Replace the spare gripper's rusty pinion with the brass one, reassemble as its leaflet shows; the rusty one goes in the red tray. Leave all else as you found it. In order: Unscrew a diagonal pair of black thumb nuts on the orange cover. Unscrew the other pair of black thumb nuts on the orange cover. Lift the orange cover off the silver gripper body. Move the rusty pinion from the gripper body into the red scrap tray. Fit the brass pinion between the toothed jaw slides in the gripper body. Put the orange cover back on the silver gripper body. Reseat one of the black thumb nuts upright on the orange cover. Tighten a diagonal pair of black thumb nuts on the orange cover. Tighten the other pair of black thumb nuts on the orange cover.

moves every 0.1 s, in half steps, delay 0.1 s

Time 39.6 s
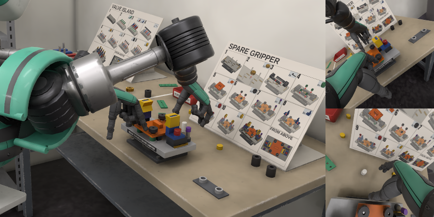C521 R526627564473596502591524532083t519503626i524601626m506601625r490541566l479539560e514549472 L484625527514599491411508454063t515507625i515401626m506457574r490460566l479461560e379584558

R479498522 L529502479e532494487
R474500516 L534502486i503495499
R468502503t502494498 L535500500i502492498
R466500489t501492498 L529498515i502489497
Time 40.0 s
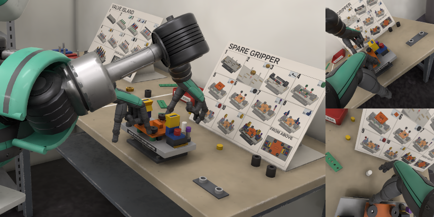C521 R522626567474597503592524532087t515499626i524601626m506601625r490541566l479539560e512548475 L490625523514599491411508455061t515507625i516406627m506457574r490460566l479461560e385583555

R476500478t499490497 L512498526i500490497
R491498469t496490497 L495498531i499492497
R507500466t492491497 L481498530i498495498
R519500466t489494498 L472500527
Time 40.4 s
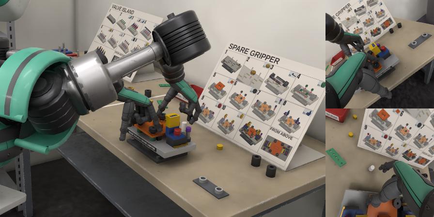C521 R518627564474596503592524532094t524493624i524601626m506601625r490541566l479539560e513547472 L492625527514599491411509455066t515507625i519396625m506457574r490460566l479461560e385583555

R531500477t487501500 L466502514i497503500
R539500491t488506502 L465502500i496506501
R536502508t493510503 L475502486i497507501
R524502520t498509503 L486502478i499505501
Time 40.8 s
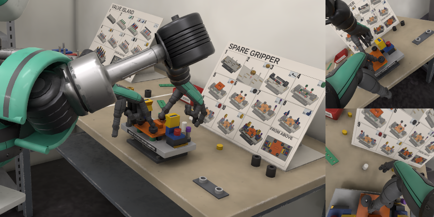C521 R524626560474596503592524532096t510487622i524601626m506601625r490541566l479539560e515548469 L485625530514599491411509454065t515507625i514398625m506457574r490460566l479461560e378584558

R504500526t504505502 L502500473i501499500e515494493
R490498528t506502501 L514500471e525492490
R480498524 L525500478
R472500517t506497500 L532498487i502494498
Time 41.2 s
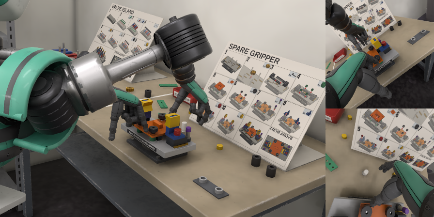C521 R525626566474596502592524532090t511496625i524601626m506601625r490541566l479539560e513548474 L486625524514599491411508454062t515507625i514404627m506457574r490460566l479461560e382583557

R466500504t505494499 L533498503i502492498
R466500489t503492498 L529498515i501489497
R476500478t500490497 L512498524i500489497
R491498471t496491497 L495498531i499490497
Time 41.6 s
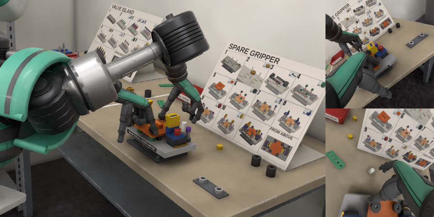C521 R519627566474596503592524532089t520497626i524601626m506601625r490541566l479539560e512547475 L492625524514599491411508455062t515507625i517403627m506457574r490460566l479461560e386583555

R505498467t493492498 L481498534
R519500466t489495499 L472498529
R531502477t488501500 L466500516i497503500
R539502491t489507502 L468500501i496507502
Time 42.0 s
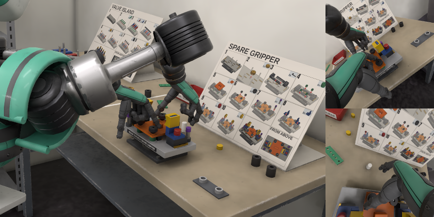C521 R520626560474596503592524532096t519482621i524601626m506601625r490541566l479539560e514547469 L489625530514599491411509455069t515507625i517390622m506457574r490460566l479461560e380584557

R534502509t495509503 L476502488i497509502
R522500521t499508502 L486502478i499507501e498494500
R505498528t503504501e494510527 L502500473
R490498528t504502501 L515498471i501498499
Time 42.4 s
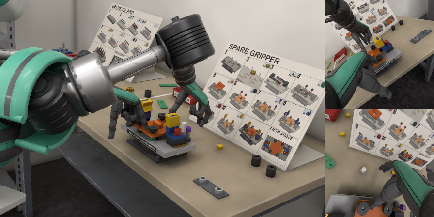C521 R526626563474596502592524532095t510492624i524601626m506601625r490541566l479539560e514548471 L485625527514599491411509454062t515507625i513403626m506457574r490460566l479461560e379583558

R480502524t504500501 L525500478i502495499
R472500517t504498500 L531498489
R466498504t503497499 L531498501i501492498
R466498489t500495498 L527498514i501489497
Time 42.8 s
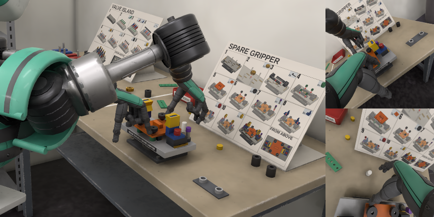C521 R521627567474596502592524532091t517495625i524601626m506601625r490541566l479539560e512548475 L490625523514599491411508455060t515507625i515407627m506457574r490460566l479461560e385583555

R480500477 L512498526i500489497
R495500470 L497498533i499490497
R509500470t495499499 L483498533i497492497
R522500472t492502500 L473500531i497497498
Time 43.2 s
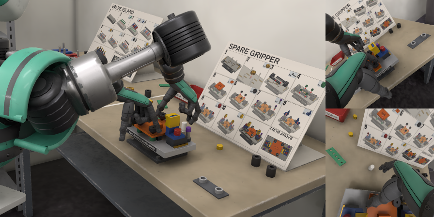C521 R518627563474596503592524532096t521487623i524601626m506601625r490541566l479539560e513547471 L492625528514599491411509455067t515507625i518394624m506457574r490460566l479461560e383584556

R533500480t492506501 L466502516i497503500e468496515
R541500493t493508502 L467502499i498504501
R536500510t499507502 L479502485i499503500
R522502521t501504502 L489502480i500500499
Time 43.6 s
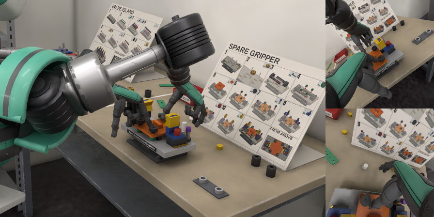C521 R524626560474596503592524532094t512492623i524601626m506601625r490541566l479539560e515548469 L485625530514599491411509454064t515507625i514399625m506457574r490460566l479461560e378583558

R505500528t503501501 L502500475i501499500
R491498530t503499500 L514498473
R480498526 L527500477i502495499
R474500516 L532500487
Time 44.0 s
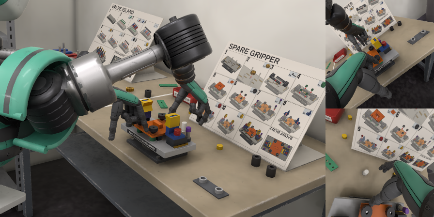C521 R524626566474596502592524532091t514496625i524601626m506601625r490541566l479539560e513548474 L486625525514599491411509454062t515507625i514404626m506457574r490460566l479461560e382584556

R468502501t501495499 L533500501i501491497
R468500489t499494499 L527500516
R480498477t497496499 L510498525i499495498
R493498471 L495498529
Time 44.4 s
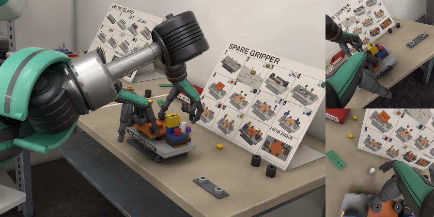C521 R519627566474596503592524532093t518493625i524601626m506601625r490541566l479539560e512547475 L492625524514599491411508455064t515507625i516400626m506457574r490460566l479461560e386584554

R507500468t495499499 L483500531
R519502470t491502500 L472502529i497499499e470494517
R533502480t491506501 L466504514i497503500
R538500496t495510502 L465502498i499504500
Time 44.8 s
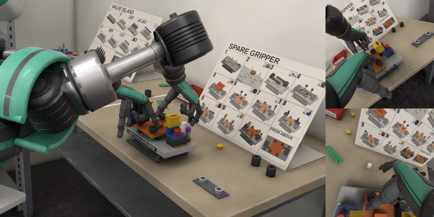C521 R520627560474596502592524532096t513485622i524601626m506601625r490541566l479539560e514547468 L489625531514599491411509455066t515507625i515395624m506457574r490460566l479461560e380583558

R533498513t500509502 L472500480i499501499
R524498520t501505502 L482500475i500497498
R513500516t503500501 L489500484i501498499
Rt503498500 Li501498500
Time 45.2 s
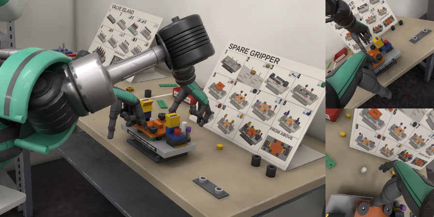C521 R526626562474596502592524532092t511495624i524601626m506601625r490541566l479539560e514548470 L484625527514599491411509455063t515507625i514401625m506457574r490460566l479461560e378584558

L500498498
hold
R498498500 L504498497
R492498513t501500500 L513500490
